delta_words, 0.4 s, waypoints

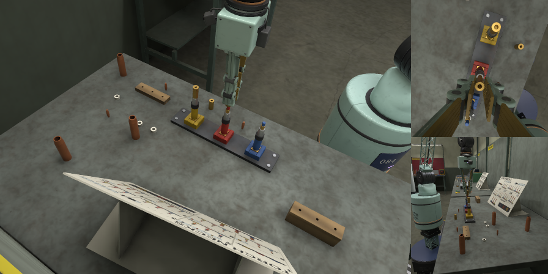R 101 510 584, 1 100 0, 40 0 92, 17. Base. Camera 699, 5 76 65, 100 -6 0

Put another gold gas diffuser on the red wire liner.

R right 1 down 2 tipaway 0 close 16 B500500500
